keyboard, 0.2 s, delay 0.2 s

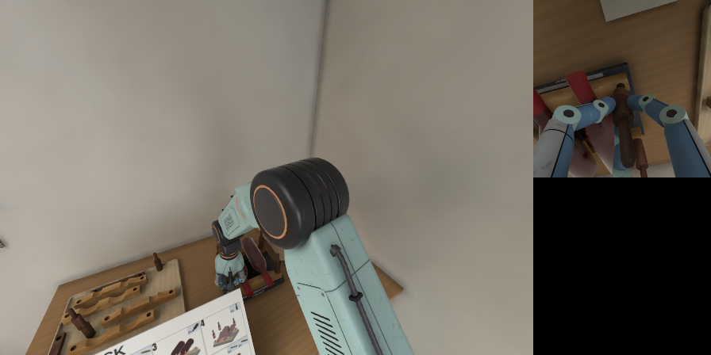R -128 626 447, -7 99 8, -95 -9 30, 19, tips 0 -17 148, 16 6 148, -15 8 149. Base. Camera 743, 0 44 90, 100 0 0

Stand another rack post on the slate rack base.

> f4 s1 x15
